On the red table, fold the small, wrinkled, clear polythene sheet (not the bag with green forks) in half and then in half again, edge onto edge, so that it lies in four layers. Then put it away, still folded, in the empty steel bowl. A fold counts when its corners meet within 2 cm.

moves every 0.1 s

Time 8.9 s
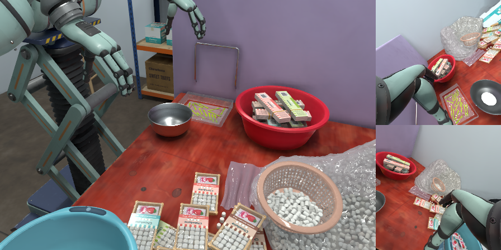C534 R457569394499600500593501462096t515488623i521606624m504606625r487607622e371551357 L497568487500600501408500539096t515512623i521394624m504394625r487393622e487494576

R498500501 L499499501
Rt507504501i500503499m500501500
Rt537526501i501509496m500509499r500504499
R499499500t557557487i503525486m500522495r499513495
Rt548581466i505530479m500538483r497528485
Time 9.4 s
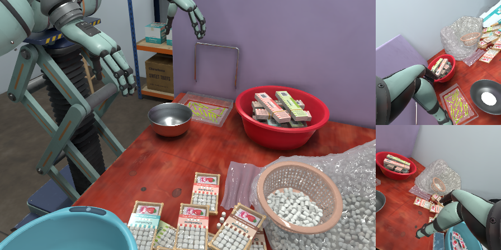C534 R457569394499600500593501462088t554514623i522616620m504617624r487612620e372551357 L497568487500600501408500539096t515512623i521394624m504394625r487393622e487494576

Rt508586454i504527478m500534480r496530480
Rt485559465i503515485m501521484
Rm501508492r498510491
Rt488509496m500503497r499505495
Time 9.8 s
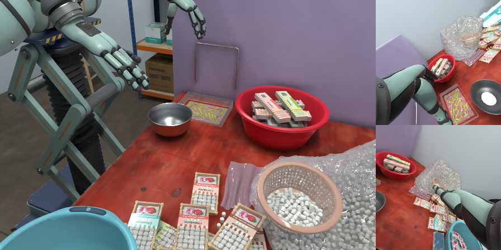C534 R457569394499600500593501462033t566597577i526640602m504651604r483641601e372551357 L497568487500600501408500539096t515512623i521394624m504394625r487393622e487494576

Rt493504498 L498500500
Lt507496501i500497499m500499500
Lt537474501i501491496m500491499r500496499
Rt499501500 Lt557443487i503475486m500478495r499487495
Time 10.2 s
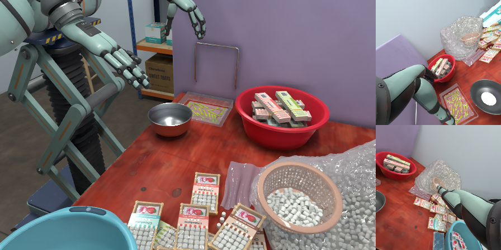C534 R457569394499600500593501462028t556603575i527640601m504653602r483645597e372551357 L496568487500600501408500539096t529505625i521391623m504391625r487392621e487494576

Lt548419466i505470479m500462483r497472485
Lt508414454i504473478m500466480r496470480
Lt485441465i503485485m501479484r496480485
Lm501492492r498491491
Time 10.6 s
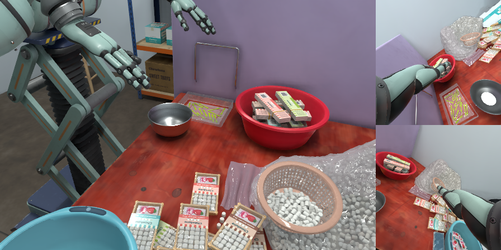C534 R457569394499600500593501462028t555604575i527640601m504653602r483645597e372551357 L496568487500600501408500539036t570407579i526361602m504350605r483359602e487494576

Lt488491496m500497497r499496495
Lt493496498
R507508497500496500500
R520524493501490501500
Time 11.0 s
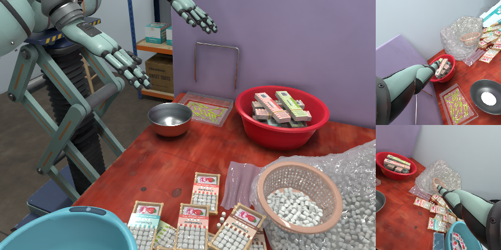C534 R457569394499600500593501463028t555604575i527640601m504653602r483645597e372552357 L496568487500600501408500539029t557397575i527360601m504347602r482355597e487494576

R530535490501487502500 Lt499499500
R533537488501486502500
R532537488501485502500
R532537489501485502500
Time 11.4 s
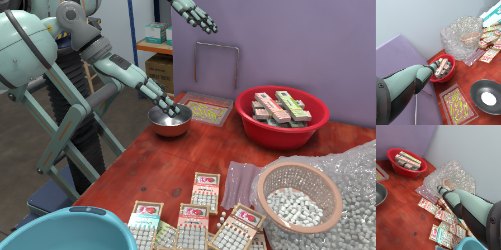C534 R472586389495600502599505484028t555604575i527640601m504653602r483645597e376559359 L497568487500600501408500539028t556396575i527360601m504347602r482355597e487494576

R532537489501486502500
R532537489501486501500
R532537489501485501500
R532537489501485501500
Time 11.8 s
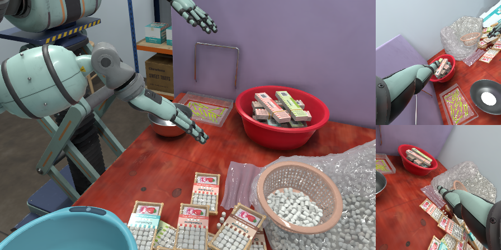C534 R486602384491600502599509506028t555604575i527640601m504653602r483645597e385567363 L496568487500600501408500539028t555396575i527360601m504347602r482355597e487494576

R532536490501486502500
R532536491501486502500
R530535492501487501500
R526533494501490500500
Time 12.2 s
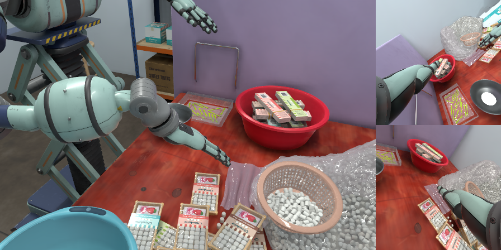C534 R499618380487599502596512527028t555604575i527640601m504653602r483645597e399572370 L496568487500600501408500539028t555396575i527360601m504347602r482355597e487494576

R520531496500494500500
R515528499
R513527501
R512527502
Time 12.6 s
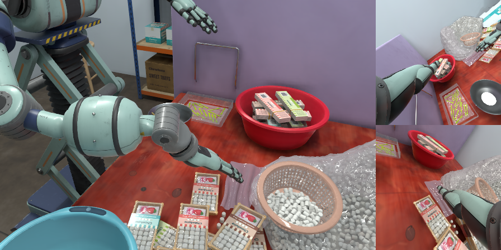C534 R508631379486599501594513532028t555604575i527640601m504653602r483645597e409575376 L496568487500600501408500539028t555396575i527360601m504347602r482355597e487494576

R508520502500500499500
hold
R498500501
hold
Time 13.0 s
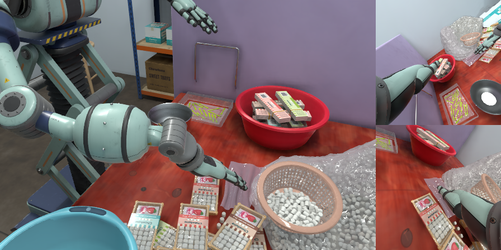C534 R510637379487599501594512532028t555604575i527640601m504653602r483645597e412577379 L497568487500600501408500539028t555396575i527360601m504347602r482355597e487494576

hold
hold
R499498501
R498497501
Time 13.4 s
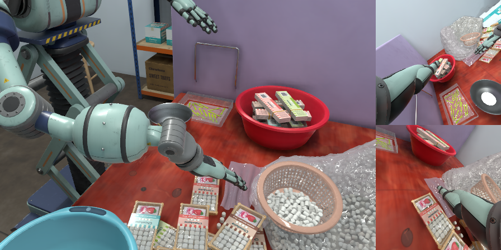C534 R510637379487599501594512532028t555604575i527640601m504653602r483645597e412577379 L497568487500600501408500539028t555396575i527360601m504347602r482355597e487494576

hold
hold
hold
hold
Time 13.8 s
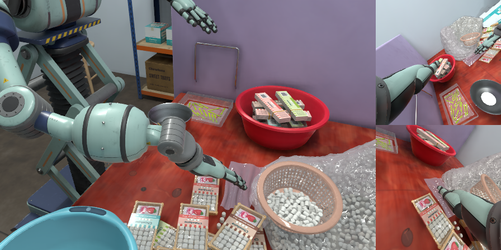C534 R510637379487599501594512532028t555604575i527640601m504653602r483645597e412577379 L496568487500600501408500539028t555396575i527360601m504347602r482355597e487494576

R498504502
R498509502
R497511502
R497509502
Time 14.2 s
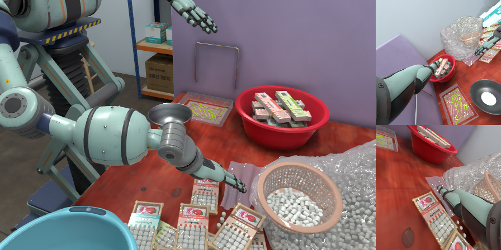C534 R510640379487599501594512532028t555604575i527640601m504653602r483645597e412578380 L496568487500600501408500539028t555396575i527360601m504347602r482355597e487494576

R498507502
R498505501
R498502501
hold
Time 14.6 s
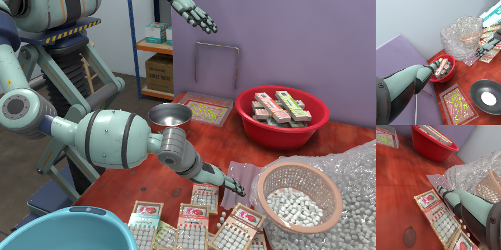C534 R510643380487599501594512532028t555604575i527640601m504653602r483645597e412579381 L496568487500600501408500539028t555396575i527360601m504347602r482355597e487494576

hold
hold
R498499501
R498501501
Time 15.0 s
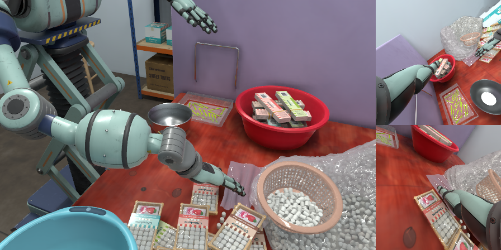C534 R510643380487599501594512532028t555604575i527640601m504653602r483645597e412579381 L496568487500600501408500539028t555396575i527360601m504347602r482355597e487494576

R498502501
R498501501
R498501501
R498502501
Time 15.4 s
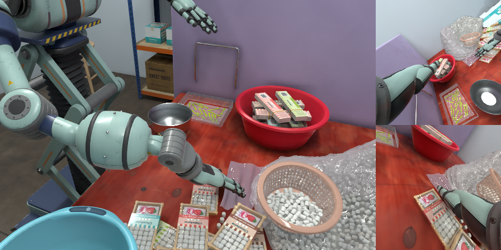C534 R510644380487599501594512532028t555604575i527640601m504654602r483645597e412580382 L496568487500600501408500539028t555396575i527360601m504347602r482355597e487494576

R497502501
R497502501
hold
R498501501m501497503
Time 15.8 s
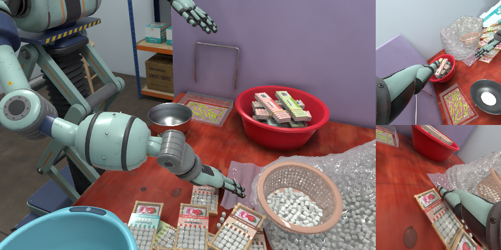C534 R510645380488599501594511532029t555604575i527640601m504655600r483645597e412580382 L496568487500600501408500539028t555396575i527360601m504347602r482355597e487494576

hold
hold
Rm501496504
R497502501m501496505
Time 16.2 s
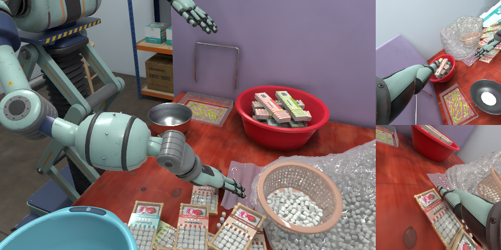C534 R510645380488599502594511532028t555604575i527640601m504655600r483645597e412580382 L496568487500600501408500539028t555396575i527360601m504347602r482355597e487494576

R497503501
R497503501m500496505
Rm500494506
R499503504499498502500i500503496m500494507
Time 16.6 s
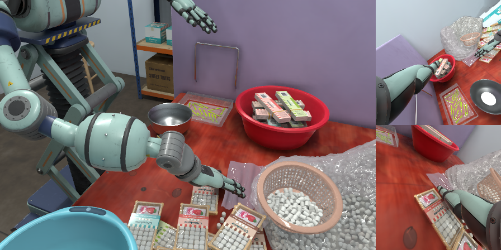C534 R510645380489599502594510532029t555604575i527640601m505655599r483645597e412580382 L496568487500600501408500539028t555396575i527360601m504347602r482355597e487494576

R501503508499497502500
R503503512500495503500
R504503515500493503500m500493508
R505503518499491503500
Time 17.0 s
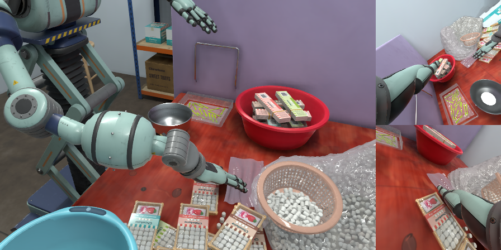C534 R512645384489599502592509538029t555604575i526640601m504655599r483645597e415580384 L496568487500600501408500539028t555396575i527360601m504347602r482355597e487494576

R505503520499491503500m501492509
R504503521499490503500
R502503521499489503500m502491509
R499504522499490503500m502491509
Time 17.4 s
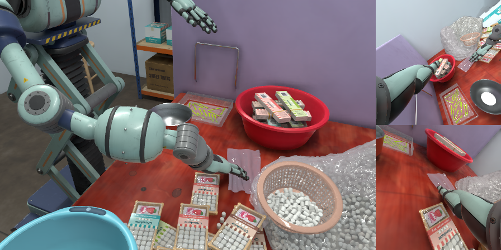C534 R516645392490599500586509551028t555604575i526640601m503654601r483645597e420580388 L496568487500600501408500539028t555396575i527360601m504347602r482355597e487494576

R495504522498491503500m502492509
R491504523498493503500m502492509
R487504524m503492509
R482504524499500504500
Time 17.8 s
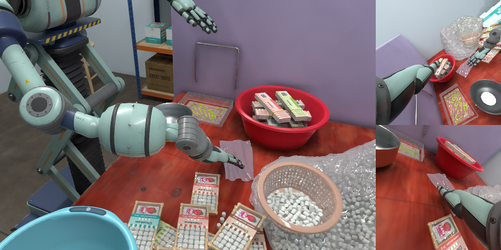C534 R514645401490600499581509558028t555604575i526640601m504654601r483645597e418582389 L496568487500600501408500539028t555396575i527360601m504347602r482355597e487494576

R477505525499503504500
R473504524498507503500m502491509
R471504523498509503500
R480504514
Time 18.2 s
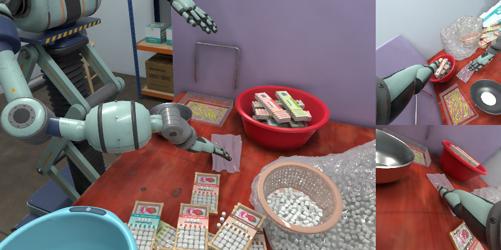C534 R505645412490600500586509550028t555604575i526640601m505653602r483645597e408587385 L496568487500600501408500539028t555396575i527360601m504347602r482355597e487494576

R490505505499502504500
hold
hold
hold
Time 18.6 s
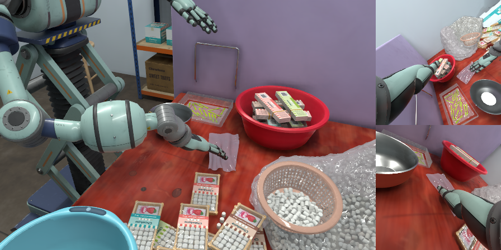C534 R503645413490599500587509549028t555604575i526640601m505653602r483645597e406588385 L496568487500600501408500539028t555396575i527360601m504347602r482355597e487494576

R495505501498500503500
R485504508498505503500m500492508
R474504515498510504500
R466504519498515504500
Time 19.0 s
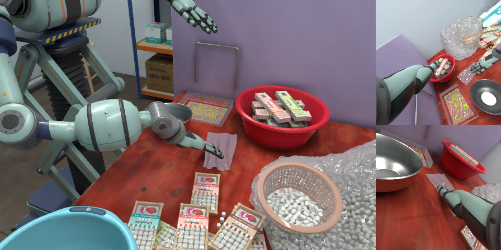C534 R500645415490600501589508544028t555604575i526640601m505653602r483645597e401590384 L496568487500600501408500539028t555396575i527360601m504347602r482355597e487494576

R462504519498518503500
R463504516498518503500
R465504511499518503500
R468504505499516503500m499493508
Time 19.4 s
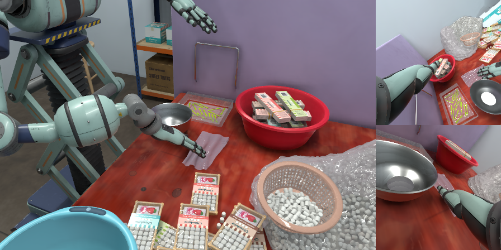C534 R484645423491600503598509517027t555604575i526640601m506653602r483645597e388595384 L496568487500600501408500539028t555396575i527360601m504347602r482355597e487494576

R471504500499515503500
R473503495499513503500
R474503492499512503500
R475503489499510503500m498494507
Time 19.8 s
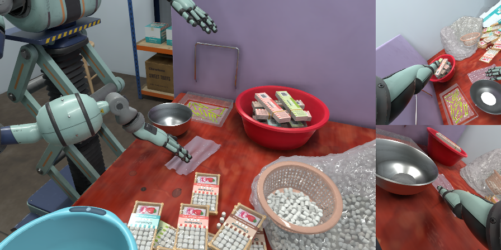C534 R474645422492600504600509498027t555604575i526640601m506653603r483645597e377597383 L496568487500600501408500539028t555396575i527360601m504347602r482355597e487494576

R476503486499508503500
R478503483500506503500m498491509
R479503483500505503500m498489511
R480503482500504503500m498494506
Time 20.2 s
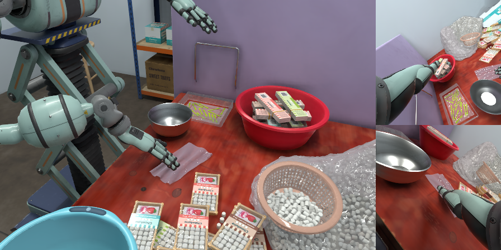C534 R465644416492600505599508489027t555604575i526640601m505652605r483645597e368594380 L496568487500600501408500539028t555396575i527360601m504347602r482355597e487494576

R481504482500503503500m498492507
R484504484500503503500m497492507
R487503488m497495505
R492503493m497496503
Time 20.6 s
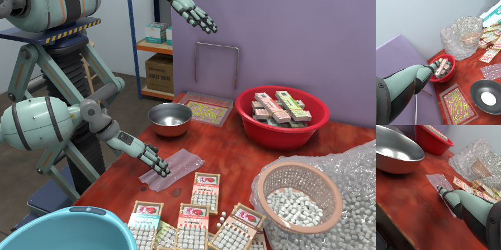C534 R460645409492600505599508486027t555604575i526640601m504651604r483645597e362590377 L496568487500600501408500539028t555396575i527360601m504347602r482355597e487494576

Rm498497503
R497503499m498497503
Rm499496504
Rm499496504
Rm499496504
R498498500
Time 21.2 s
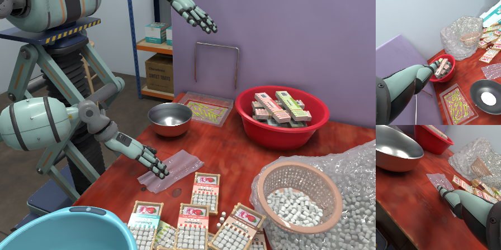C534 R459645409491600504599509486027t555604575i526640601m504653602r483645597e361589377 L496568487500600501408500539028t555396575i527360601m504347602r482355597e487494576

R498490500
R499480498
R499470497500499501500m501502499
R496466491500494501500m501504496
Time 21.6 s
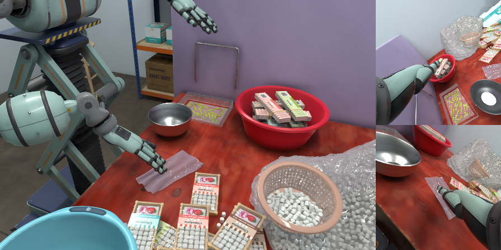C534 R459637408490599505598511486026t555604575i526640601m503650606r483645597e362587374 L497568487500600501408500539028t555396575i527360601m504347602r482355597e487494576

R493467481501487501500
R490470474501482501500m501502498
R489471471501481500500
R489471470501481500500
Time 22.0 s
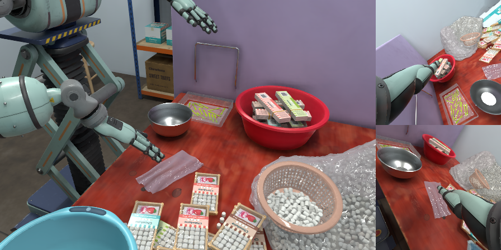C534 R455624398488599503599512509028t555604575i526640601m504654602r483645597e358571365 L496568487500600501408500539028t555396575i527360601m504347602r482355597e487494576

R489471470501481500500
R488471471501481500500
R488472471502481500500m500500499
R488471471502481500500
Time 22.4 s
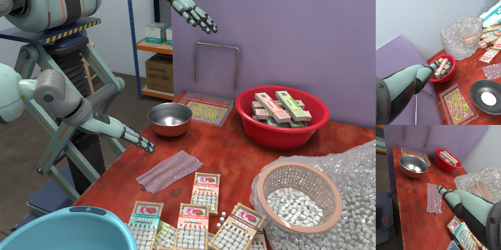C534 R452614387488599501593511534028t555604575i526640601m504654602r483645597e353555359 L496568487500600501408500539028t555396575i527360601m504347602r482355597e487494576

R488471471501481501500m500500499
R487472471501481501500m500500501
R487472472501481500500m500500501
R489478479501485500500
